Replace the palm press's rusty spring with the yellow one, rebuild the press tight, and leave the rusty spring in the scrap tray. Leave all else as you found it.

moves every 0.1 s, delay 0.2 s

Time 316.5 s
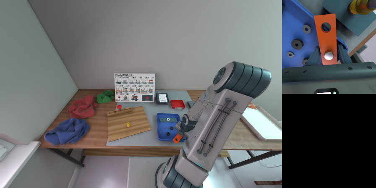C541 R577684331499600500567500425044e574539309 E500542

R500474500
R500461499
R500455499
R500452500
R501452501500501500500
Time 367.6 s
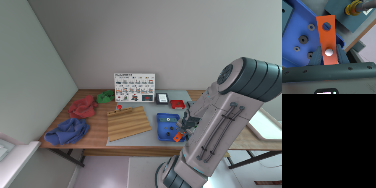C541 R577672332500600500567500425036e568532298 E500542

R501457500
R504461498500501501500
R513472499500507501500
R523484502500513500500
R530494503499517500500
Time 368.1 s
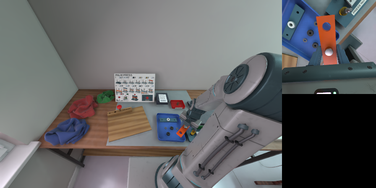C541 R578650331500600500566500425036e555524280 E500542

R533499503499518500500
R534500502500519500500
R534500502500519499500
R534499503500519499500
R534499504500519500500
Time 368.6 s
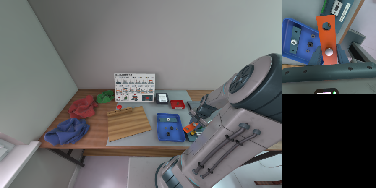C541 R592647332499600500543500410036e559525281 E500542

R534499504500519500500
R534501503500518500500
R529506503500516499500
R523513502500513499500
R513517501
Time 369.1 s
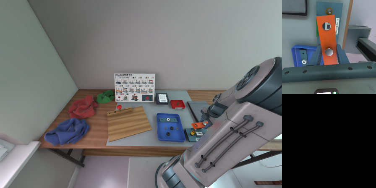C541 R609646334499600500511500401036e568528285 E500542

R505516501500502500500
R500510500
hold
hold
hold
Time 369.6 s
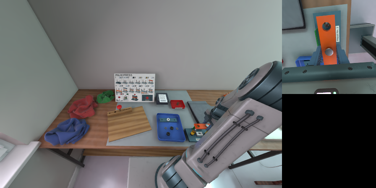C541 R615654335499600500499500400036e575531290 E500542

hold
R500502500
R500506500
R500510500
R500511500
R500512500
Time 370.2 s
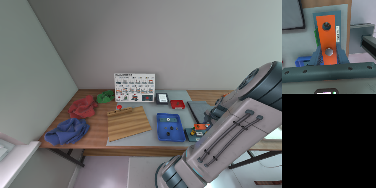C541 R615655335500600500499500400036e575532290 E500542

R499512499
R499512500
R499512500
R500513500
R500512500
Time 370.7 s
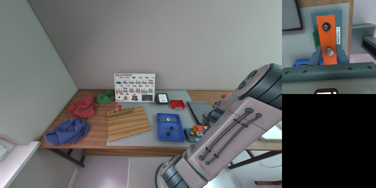C541 R615661335500600500499500400036e579534293 E500542

R500509500
R500505500
hold
hold
hold
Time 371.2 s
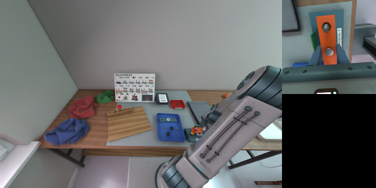C541 R615667335500600500499500400036e582537296 E500542

R500500500
R501501501500501500500
R501502501
R500502500
R500502499
R500503500
R500503500
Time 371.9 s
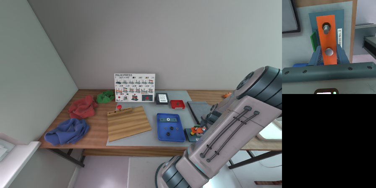C541 R616668335500600500498500400036e582537296 E500542

R500503500
R500502500
R500503500
R500503500
R500502500
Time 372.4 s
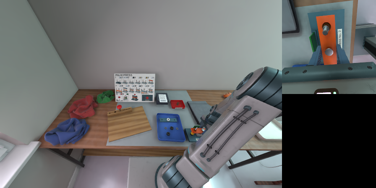C541 R616669335500600500498500400036e583538297 E500542

R501501500
R501501500
hold
hold
hold
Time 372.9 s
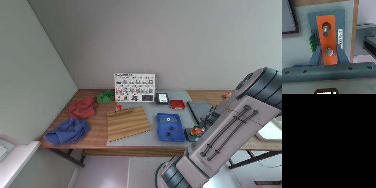C541 R616671335499600500499500400036e584539298 E500542

hold
R501500500
R500501500
R500502500
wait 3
R500503499500500500514
R500503499500500500512
R500502500
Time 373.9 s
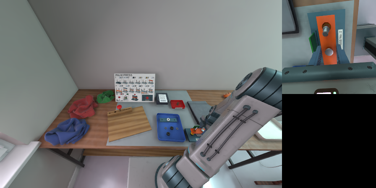C541 R616671335500600500498500400036e584539298 E500542

hold
hold
hold
R500489500
R500477500
R500465500
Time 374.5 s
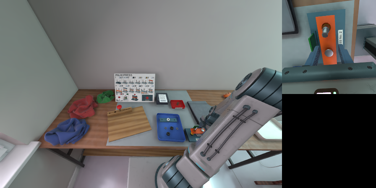C541 R616672335500600500498500400048e584539298 E500542

R499460500
R494462504
R488469508500499501500
R478484515
R469496520
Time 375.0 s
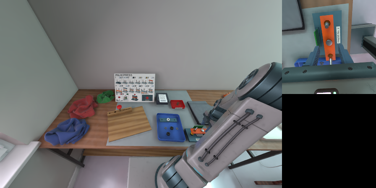C541 R615655336500600500499500400048e575532291 E500542

R463502523
R463502524
R464502524
R464502525
R462503526
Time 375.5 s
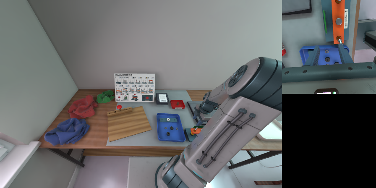C541 R600652345500600500499500400048e568530292 E500542

R461503525
R460504525
R460504524
R461504524
R463504522
